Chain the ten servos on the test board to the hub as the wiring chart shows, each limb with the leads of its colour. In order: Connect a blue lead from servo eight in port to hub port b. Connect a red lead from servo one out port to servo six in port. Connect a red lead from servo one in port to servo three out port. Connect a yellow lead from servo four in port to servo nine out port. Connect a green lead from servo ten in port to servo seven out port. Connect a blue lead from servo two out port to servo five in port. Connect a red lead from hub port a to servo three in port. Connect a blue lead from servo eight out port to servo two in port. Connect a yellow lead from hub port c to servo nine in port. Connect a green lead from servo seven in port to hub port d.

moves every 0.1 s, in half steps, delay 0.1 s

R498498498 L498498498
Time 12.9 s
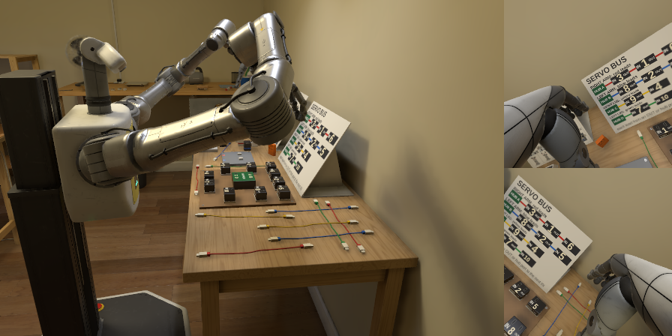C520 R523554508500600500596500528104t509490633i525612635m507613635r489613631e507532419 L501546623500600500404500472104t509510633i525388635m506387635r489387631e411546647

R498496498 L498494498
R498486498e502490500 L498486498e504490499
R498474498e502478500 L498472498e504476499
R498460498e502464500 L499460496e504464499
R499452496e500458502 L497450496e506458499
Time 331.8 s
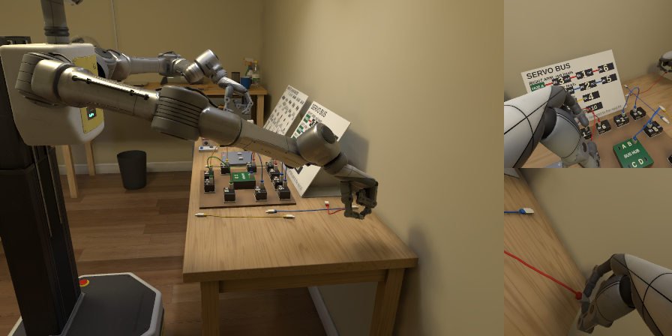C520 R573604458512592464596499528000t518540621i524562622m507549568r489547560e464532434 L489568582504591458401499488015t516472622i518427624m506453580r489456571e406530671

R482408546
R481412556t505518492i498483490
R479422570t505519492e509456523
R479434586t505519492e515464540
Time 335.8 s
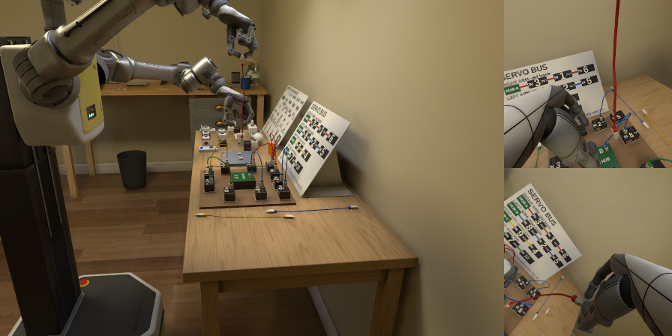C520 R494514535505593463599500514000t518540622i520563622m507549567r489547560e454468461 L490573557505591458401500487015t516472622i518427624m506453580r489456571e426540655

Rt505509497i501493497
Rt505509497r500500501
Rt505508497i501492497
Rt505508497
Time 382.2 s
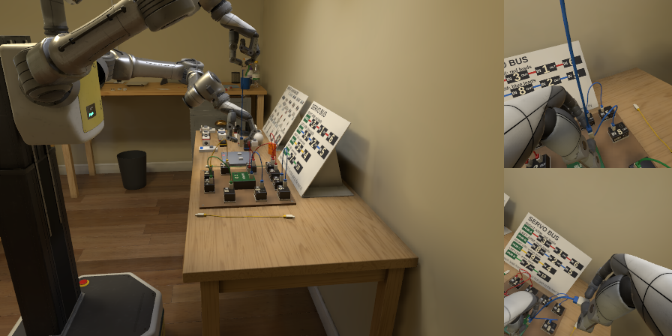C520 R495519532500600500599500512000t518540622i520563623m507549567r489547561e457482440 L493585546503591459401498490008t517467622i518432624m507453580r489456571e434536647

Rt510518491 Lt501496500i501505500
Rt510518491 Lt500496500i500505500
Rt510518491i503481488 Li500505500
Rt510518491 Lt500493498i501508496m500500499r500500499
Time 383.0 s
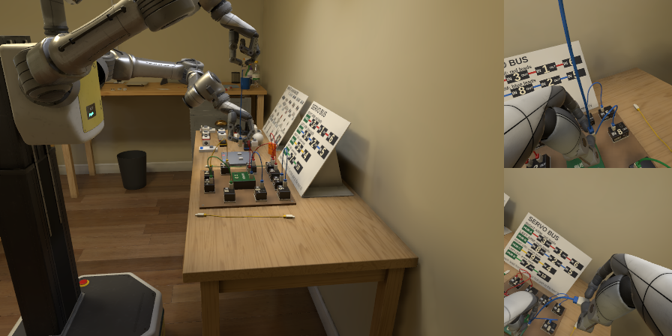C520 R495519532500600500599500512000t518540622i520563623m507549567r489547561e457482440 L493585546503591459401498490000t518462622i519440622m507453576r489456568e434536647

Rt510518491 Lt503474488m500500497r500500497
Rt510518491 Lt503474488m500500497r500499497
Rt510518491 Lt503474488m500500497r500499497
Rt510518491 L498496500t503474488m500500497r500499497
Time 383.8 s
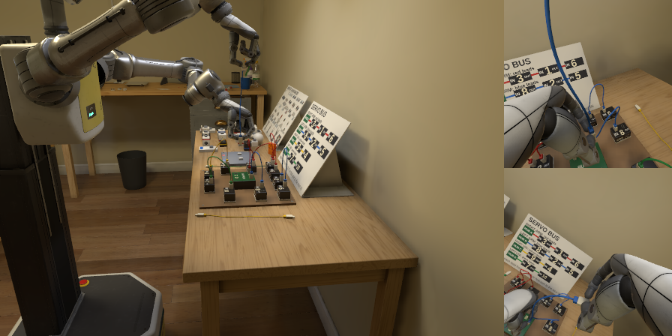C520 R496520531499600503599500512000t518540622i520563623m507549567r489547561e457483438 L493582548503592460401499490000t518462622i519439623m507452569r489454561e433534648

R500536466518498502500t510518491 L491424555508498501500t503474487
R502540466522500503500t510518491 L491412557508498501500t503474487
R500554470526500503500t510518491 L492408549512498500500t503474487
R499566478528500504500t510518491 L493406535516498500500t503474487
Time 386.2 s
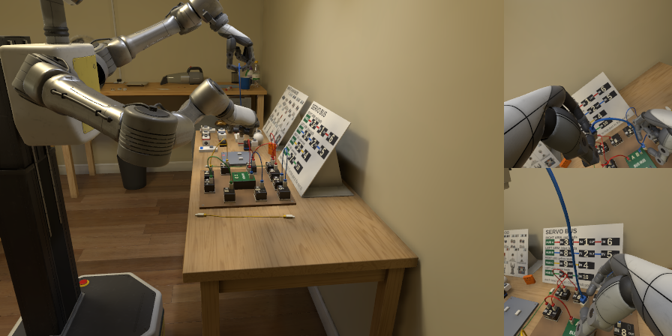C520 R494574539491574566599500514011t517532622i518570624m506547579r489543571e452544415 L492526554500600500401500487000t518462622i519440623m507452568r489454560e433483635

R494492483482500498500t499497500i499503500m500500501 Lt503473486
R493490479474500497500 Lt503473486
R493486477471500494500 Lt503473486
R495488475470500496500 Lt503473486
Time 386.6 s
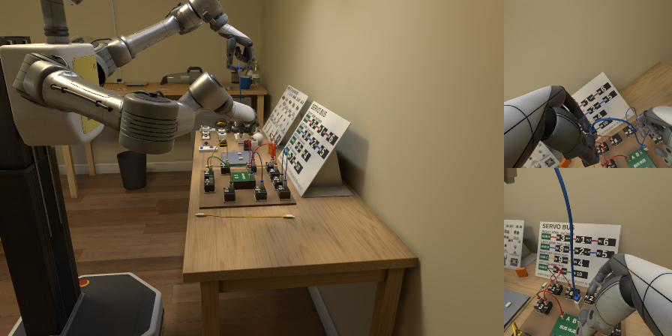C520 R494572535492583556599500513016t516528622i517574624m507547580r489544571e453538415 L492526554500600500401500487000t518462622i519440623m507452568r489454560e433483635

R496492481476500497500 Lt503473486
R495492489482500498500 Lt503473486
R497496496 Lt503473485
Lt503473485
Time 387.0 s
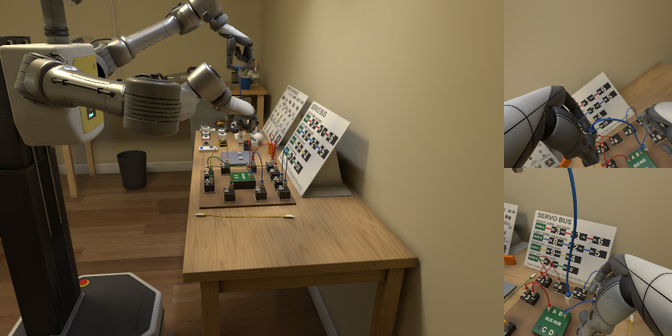C520 R493571530495590543599500513016t516528622i517574624m507547580r489544571e455530417 L492526554500600500401500487000t518462622i519440623m507452568r489454560e433483635

R498498500 Lt503473485
Lt503473485
Lt503473485
Lt503473485
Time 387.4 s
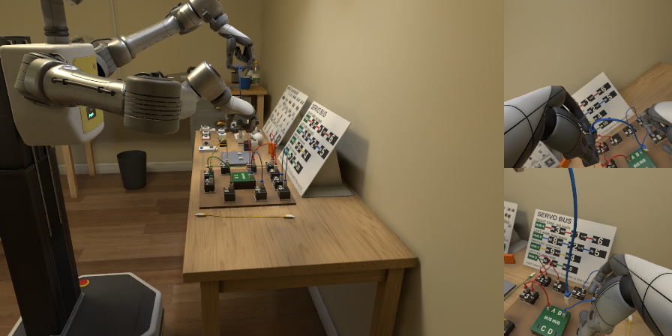C520 R493571530494590543599500513016t516528622i517574624m507547580r489544571e455529417 L492526554500600500401500487000t518462622i519440623m507452568r489454560e433483635

R498498502 L497498504t503473485
R497500504 Lt503473485
Lt502474485
Lt502474485
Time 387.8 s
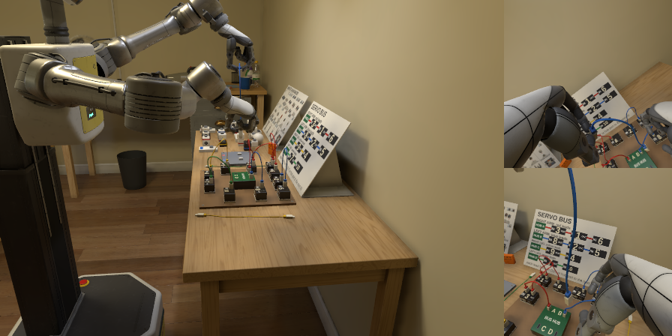C520 R493572531494590543599500513016t516528622i517574624m507547580r489544571e455529417 L492526555500600500401500487000t518461622i519440623m507452568r489454560e433483635

Lt502474485
L496498501t502473485i505522486
Lt502473485
Lt502473485
Lt502473485
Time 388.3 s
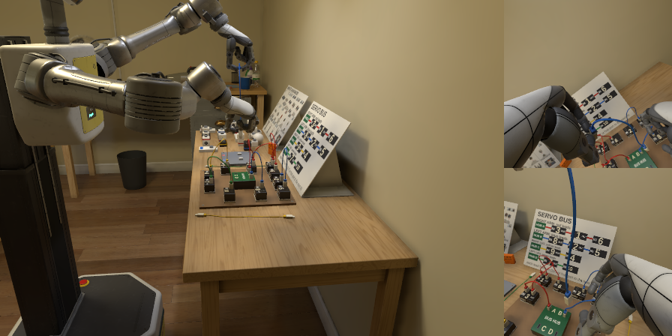C520 R493572531494590543599500513016t516528622i517574624m507547580r489544571e455529417 L492526555500600500401500487000t518461622i519440623m507452568r489454560e433483635

Lt502473485
Lt502473485
R498498502498502500500 Lt502473485
R497502508494506501500 Lt502473485
R496508518492512501500 Lt502473485
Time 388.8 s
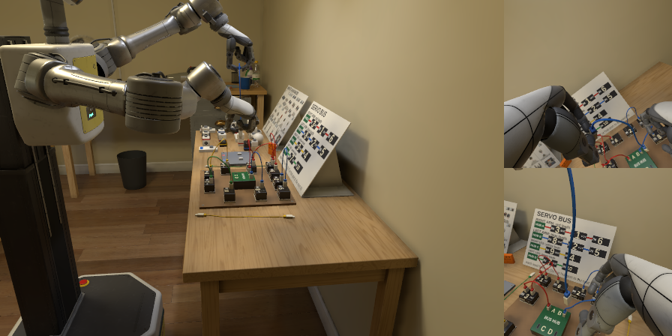C520 R493572531495591542599500512016t516528622i517574624m507547580r489544571e455529418 L492526555500600500401500487000t518461622i519440623m507452568r489454560e433483635

R496514528486518502500e535494559 Lt502473485
R495518536484520502500 Lt502473485i505522487
R495516538488516500500 Lt502473485
R496512534492510499500 Lt502473485
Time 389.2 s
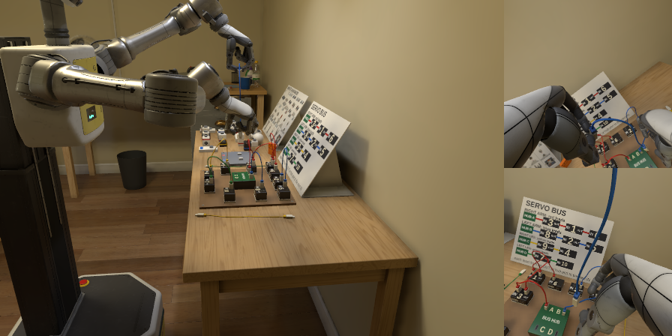C520 R493575536498594534600502500016t516528622i517574624m507547580r489544571e461529428 L492526555500600500401500487000t518461622i519440623m507452568r489454560e433484635

R497510526 Lt502473485
R498504516 Lt502473485
Lt502473485
R498498502 Lt502473485
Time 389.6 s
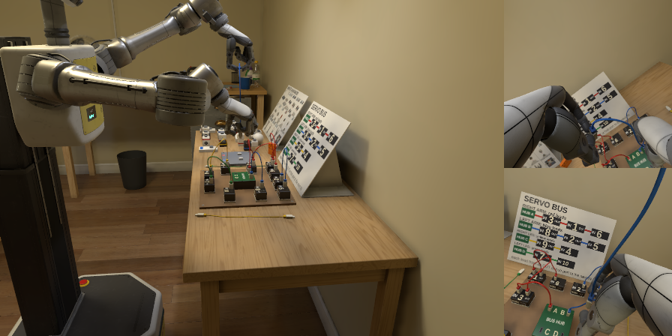C520 R493577541499595532600502497016t516528622i517574624m507547580r489544571e465530436 L492526555500600500401500487000t518461622i519440623m507452568r489454560e433483635

Lt502473485
Lt502473485
R498498498500502500500 Lt502473485
R499498492500510498500 Lt502473485
R497498490500512498500t500503500i500497500 Lt502473485
R497498494500508498500t501505500i501495500 Lt502473485
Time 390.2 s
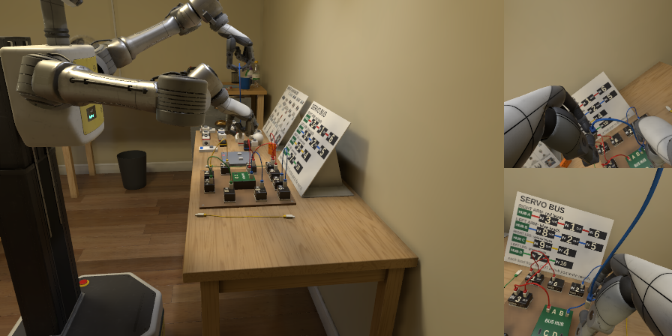C520 R493577540502595532600501492016t516529622i517573624m507547580r489544571e465531436 L492526555500600500401500487000t518461622i519440623m507452568r489454560e433483635

Rt501505500i501495500 Lt502473485
Rt501505500i501495500 Lt502473485
Rt501505500i500495500 Lt502473485
Rt501505500i500495500 Lt502473485
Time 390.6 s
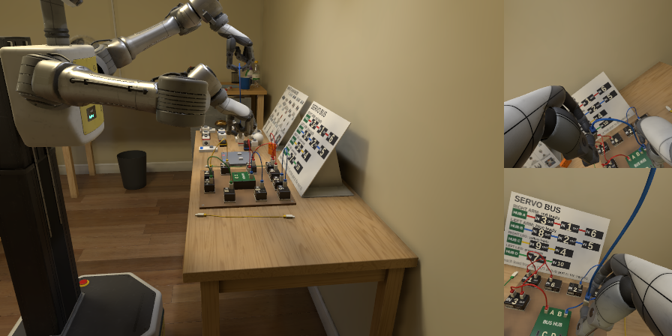C520 R493577539502595532600501491007t517534622i519568624m507547580r489544571e465531436 L492526555500600500401500487000t518461622i519440623m507452568r489454560e433483635

Rt501505500i500495500 Lt502473485
Rt501505500i501494500 Lt502473485
Rt500503499i501496498 Lt502473485
Rt501513494i503486492m500500498r500500498 Lt502473485
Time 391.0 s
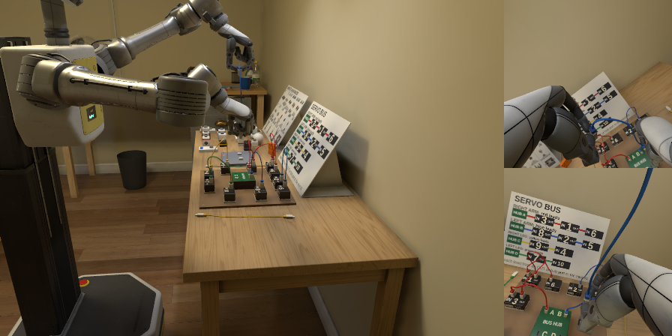C520 R493577539502595532600501491001t518538623i519564625m507547580r489544571e465531436 L492526555500600500401500487000t518461622i519440623m507452568r489454560e433483635

Rt502523488i504478485m500500496r500500497 Lt502473484
Rt503527487i505475484r500500497 Lt502473484
Rt503526488m500500497r500500497 Lt502473484
Rt503526488m500500497r500500497 Lt502473484
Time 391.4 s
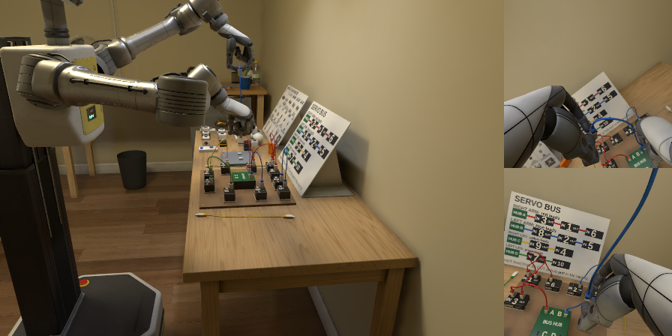C520 R493577539502595532600501491000t518539622i519563623m507547576r489544568e465531436 L492526555500600500401500487000t518461622i519440623m507452568r489454560e433483635

Rt503526487m500500497r500500497 Lt502473485
Rt503526487m500500497r500501497 Lt502473485
Rt503526487m500500497r500501497 Lt502473485
R500498500t503526487m500500497r500501497 L500502500t502473484
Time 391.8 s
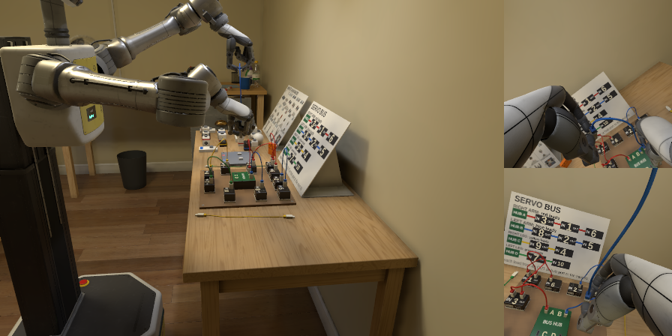C520 R493577539502595532600501491000t518539622i519563623m507547572r489544564e465531436 L492526555500600500401500487000t518461622i519440624m507452568r489454560e433483635

R503500494t503526487m500500497 L506512501496500499500t502473484e503506504
R510502487502498500500t503526487m500501497r500501498 L518526500492498499500t502473484
R521504479504494501500t503526487 L532544502486498498500t502474484
R530506470506492501500t503526487m500501499r500501499 L544562502480498495500t502474484
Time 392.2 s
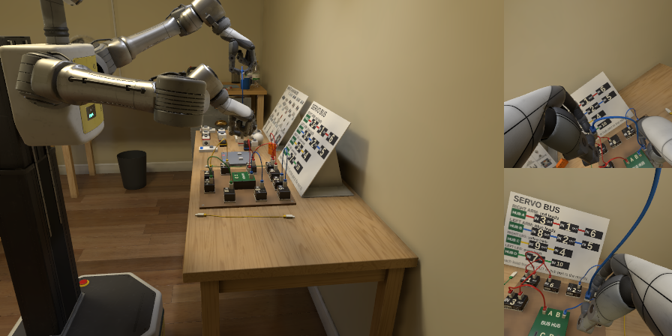C520 R495577538502594533600501492000t518539622i519563623m507548568r489546561e464531435 L495529555500600497401500487000t518461622i519439624m507452568r489454560e433484636

R539506463508490499500t503526487 L556578503474496495500t502474484
R540506459508490499500t503526487 L560586504472496496500t501474485
R542508457508490499500t503526487 L562590504470496496500t502479491i505521486
R540510459508490501500t503526487e475500456 L560588504471496494500t499506503i499497503m500501506r500502505e510588517
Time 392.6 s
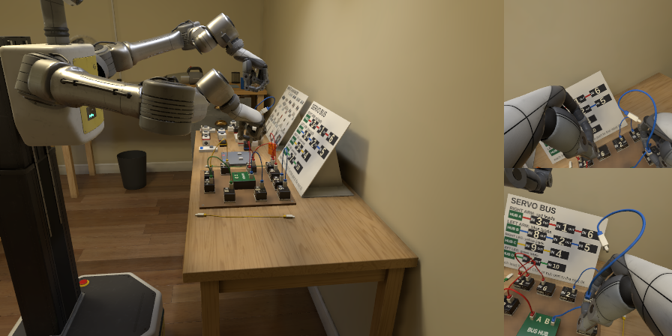C520 R503579530499593537600501499000t518539622i519563623m507548568r489546560e460532425 L507545555502598480401499484000t519455619i520445621m507452568r489454560e436499640

R528508471506492501500t503526487 L540562505480496495500t499502503i499500503m499501512r500503511
R510502487t503526487 L516526504490498497500t500499502i500500501
Rt503526487 L500502500i500502500m500500506
Rt503526487 Lt500494498i501508496m500500501
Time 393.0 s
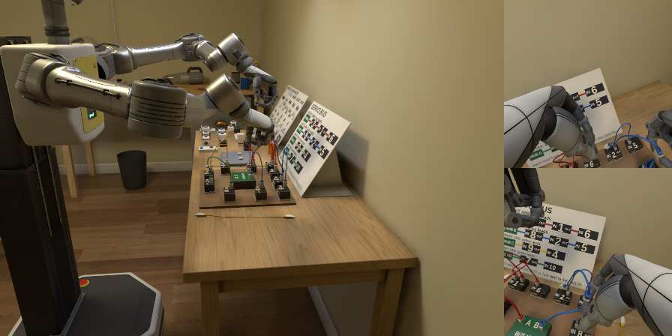C520 R508581526497592540600502504000t518539622i519563623m507548568r489546560e456532419 L514556555504595469402499483000t518457622i519443624m506453579r489457570e438511642

Rt503526487 Lt500498499i501505498m500500496r500500497
Rt503526487 Lt500498499m500500496
Rt503526487 Lm500500497r500500497
Rt503526487 Lm500500497r500499497
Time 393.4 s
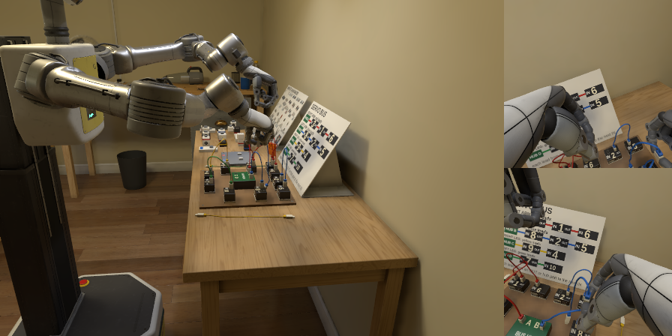C520 R508581526497592540600502504000t518539622i519563623m507548568r489546560e456532419 L514556555505595469402499483000t518457622i520444624m507453576r489457568e438511642

Rt503526487
Rt503526487 Lt500498499
R498498500t503526487 Li500503498
R498496500t503526487i505476485
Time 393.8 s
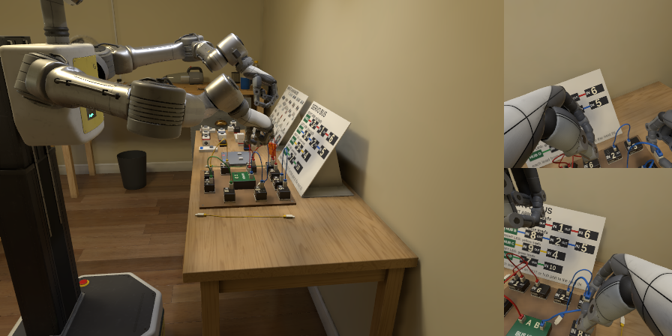C520 R508581526497592540600502504000t518539622i519563623m507548568r489546560e456532419 L514556555505595468402499483000t518457622i520444624m507453574r489456565e438511642

R498492500t503526487 L498498502
R498484500498500500500t503526487 L497498504i501502498
R498472502496498499500t503526487 L495498507t500500499i500499499m500500502r500500502
R498460502494498499500t503526487 L495498509t500502500i500497500m500501504r500501504
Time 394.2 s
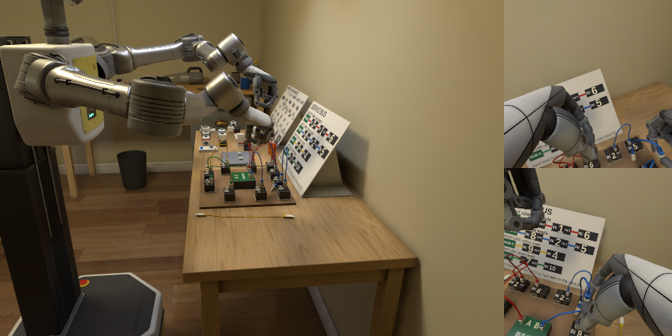C520 R508579526497592539600502504000t518540622i519563623m507548568r489546560e456531419 L514556555505595469402499483000t518457622i520444624m507453574r489456566e437511642

R498446502492498499500t503526487 L496498512t499506500i499492500m500502504r500501505
R498436502492498499500t503526487 L496498514t499503500i499495500m500501503
R498422502490498499500t503526487 L496498518t499505500i499494500m500499502
R497412504488498498500t503526487e508430519 L493500519
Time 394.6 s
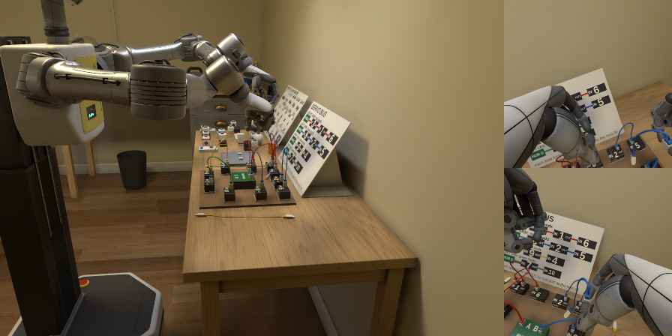C520 R508568526497594535600501505000t518540622i519563623m507548568r489546560e457524420 L514556557505595468402499483000t518461622i519437624m507455578r489457571e436511644

R495404505486498498500t503526487e507426523 L489502521t499506500i499494500m500499501
R491402507484496498500t503526487e505426525 L484506518498500500500t499503500i499496500m500499501
R487406510482496498500t503526487e506430533 L476512513t499505500i499495500
R482414514482496498500t503526487e505434537 L469518508496502499500
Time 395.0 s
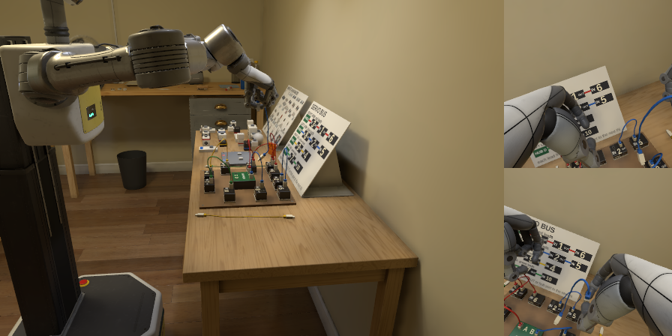C520 R507549526498597526600500507000t518540622i519563623m507548568r489546560e458509424 L511557561505595468402499483008t517466622i518431624m507453580r489457571e434511647

R476424517482496498500t503526487 L460524501494504499500t499505500i499495500
R473430519482496498500t503526487 L454530496494504499500t500503500i500497500
R471440520482496498500t503526487 L449532491494502499500t500502500i500497500
R469452518484496498500t503526487 L447534487492502499500i500499500
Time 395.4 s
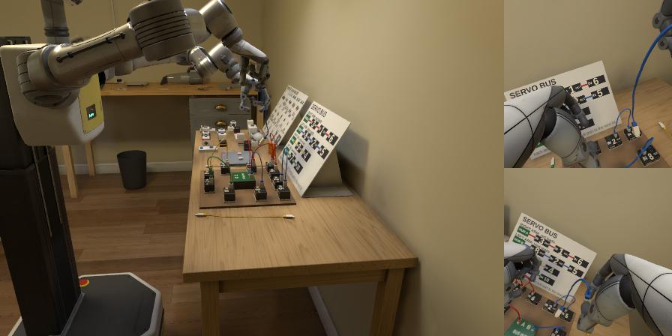C520 R502534529499599513600500510000t518540622i519563623m507548568r489546560e459496431 L503562561505593465401500485016t516471622i518426624m507453580r489457571e430515652

R469464518484496498500t504526487 L447534485492504499500
R472474516486496498500t504526487 L454532484494504499500e491528511
R478480515490498499500t504526487 L461528487496502499500e495522509
R483484510492498499500t504526487 L469520488496502499500i500501500
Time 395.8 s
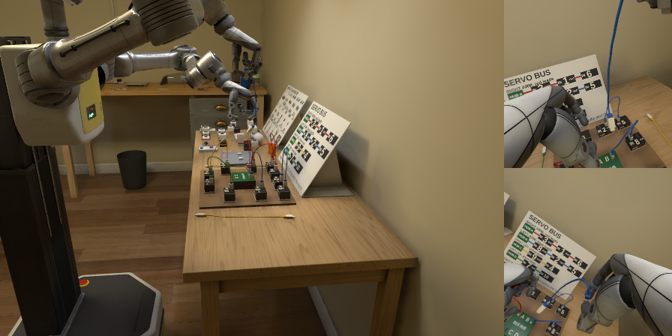C520 R497528533500600503599500513000t518540622i519563623m507548568r489546560e459489438 L494569558506591460401500487017t516472622i517425624m507453580r489457571e427522656

R487490506t504526487 L477514491
R490494503496500501500t504526487 L485508494
Rt504526487
R496496499500500500500t504526487 L496500497498500502500
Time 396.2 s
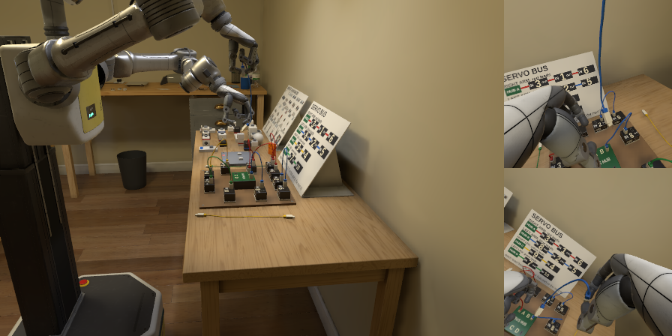C520 R495526534500600499599500513000t518540622i519563623m507548568r489546560e459486442 L490572557506591459401500487016t516472622i518426624m507453580r489457571e426525657

Rt504526487
Rt504526487 L498498500500500500500
Rt504526487
Rt504526487
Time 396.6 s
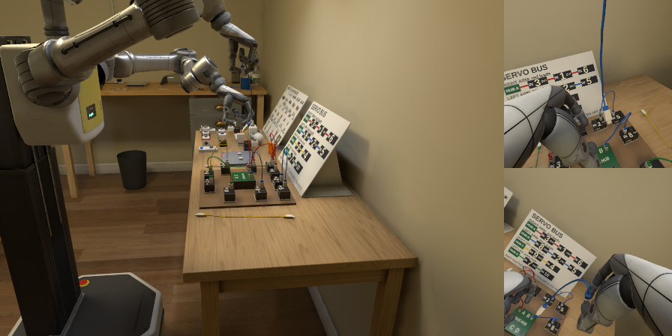C520 R495526534500600500599500513000t518540622i519563623m507548568r489546560e459486441 L490572557505591458401500487016t516472622i518426624m507453580r489457571e426525657

R499498496t504526487 L498498498
Rt504526487
Rt504526487
Rt504526487 L498498498
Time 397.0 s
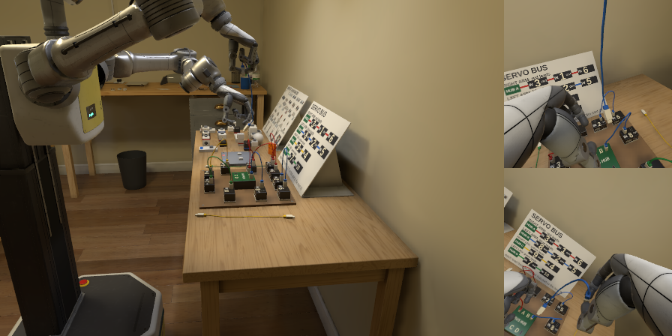C520 R495526534500600500599500513000t518540622i519563623m507548568r489546560e459486441 L490572557505591458401500487016t516472622i518426624m507453580r489457571e426525657

Rt504526487
Rt504526487
Rt504526487
Rt504526487
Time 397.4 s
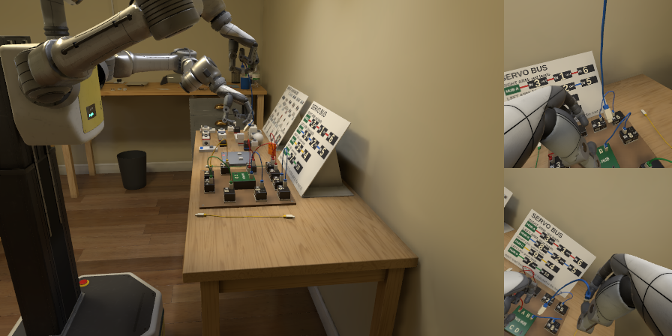C520 R495526534500600500599500513000t518540622i519563623m507548568r489546560e459486441 L490572557505591458401500487016t516472622i518426624m507453580r489457571e426525657

Rt504526487
Rt504526486
Rt504526486
Rt504526487
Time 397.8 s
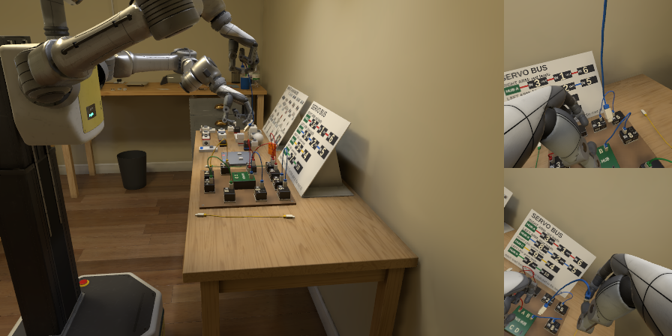C520 R495526534500600500599500513000t518540622i519563623m507548568r489546560e459486441 L490572557505591458401500487016t516472622i518426624m507453580r489457571e426525657

Rt504526487
Rt504526487
R496498499500502500500t504526487 L498496498
R496498499500504500500t504526486 L498494498504500501500
R494498501500510500500t504526486 L501490496508498501500
R492498501500516498500t504526487 L501486494512496500500
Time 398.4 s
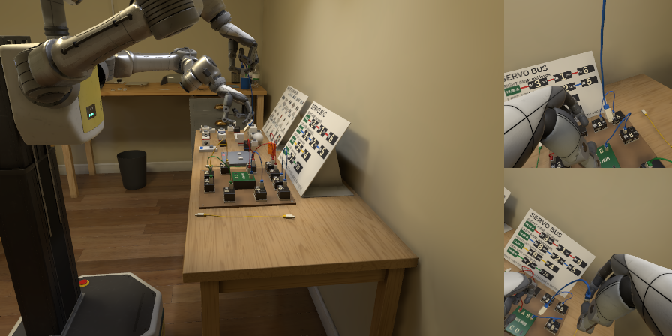C520 R495526534500600500599500511000t518540622i519563623m507548568r489546560e459486442 L490571557505591460401500487016t516472622i518426624m507453580r489457571e426525656

R488496502500522498500t504526487 L501482492516496500500
R485496504500528500500t504526487 L501480490522496501500
R485494506500534500500t504526486 L503474490526494503500
R483496508500536500500t504526486e496468544 L506472489528494502500
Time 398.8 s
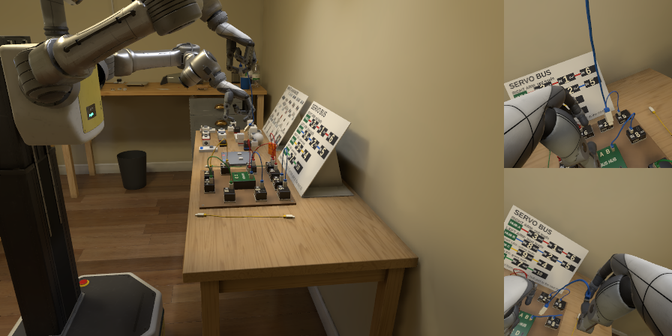C520 R493525535500600500600500494000t518540622i519563623m507548568r489546560e460484446 L491568556505596471401501484016t516472622i518426624m507453580r489457571e431520651

R483496508498538500500t504526487e486452547 L506470489528494502500
R483494510498538500500t504526487e481446550 L506472489530494502500e536450442
R485494510500540500500t504526487e481448550 L504472488528494502500
R487494510500540500500t504526487e479450552 L506472489526494501500
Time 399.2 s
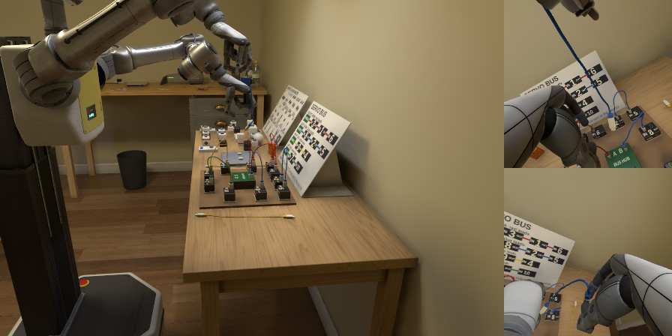C520 R489525537500600500593500464000t518540622i519563623m507548568r489546560e456472457 L493562554505600493402503480016t516472622i518426624m507453580r489457571e440508639

R487496510500538500500t504526487e477454555 L503480490522494503500
R486496512500538500500t504526487e476456557 L503482492518496502500
R488496513500534500500t504526487e481468552 L501488494512498500500
R491496509498522500500t504526487 L498492498
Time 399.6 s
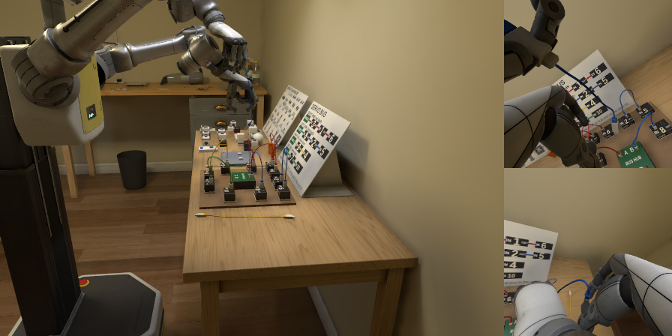C520 R488524539500600500582500442000t518540622i519563623m507548568r489546560e452465465 L493559553503600505403504477016t516472622i518426624m507453580r489457571e443503632

Rt504526487
R497498504500502500500t504526487
Rt504526486
hold
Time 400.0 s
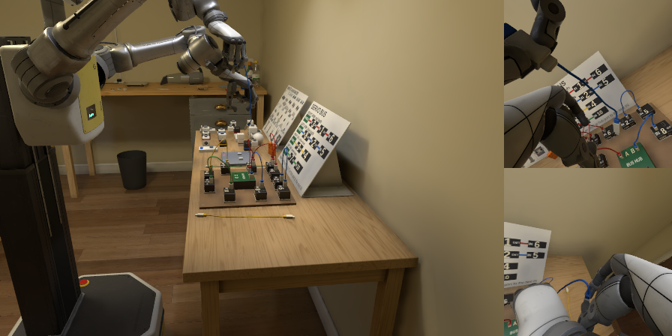C520 R487524540500600500578500437000t518541622i519563624m507548568r489546560e451462468 L493559554504600504403505478016t516472622i518426624m507453580r489457571e442503632

L499498496
hold
hold
hold
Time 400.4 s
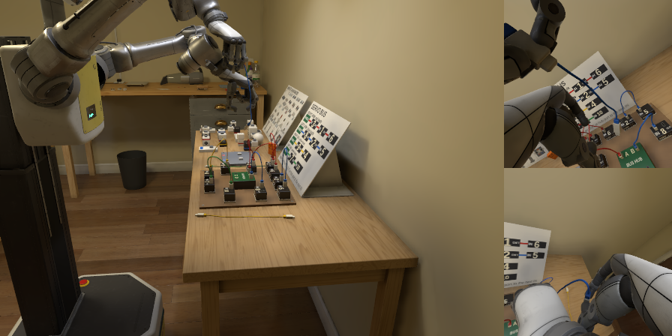C520 R487524540500600500578500437000t518541622i519563624m507548568r489546560e451462468 L493559554504600504403505478016t516472622i518426624m507453580r489457571e442503632

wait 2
Re499498508 L496500499
L494504503
R500498500e493488509 L491510509504498503500
R502496498e489486507 L486516516500500502500
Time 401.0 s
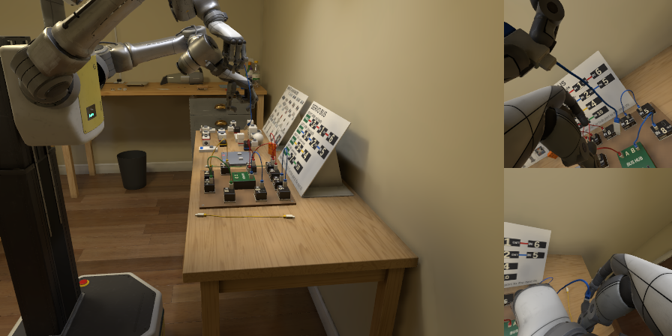C520 R487524540500600500578500437000t518540622i519563624m507548568r489546560e450461469 L493559554504600504403505478016t516472622i518426624m507453580r489457571e442503632

R503492496 L483522524496500501500
R503492496 L480528528494502501500
R505492495500498500500 L482526528490502501500
R507494493500496500500 L484524526484504502500
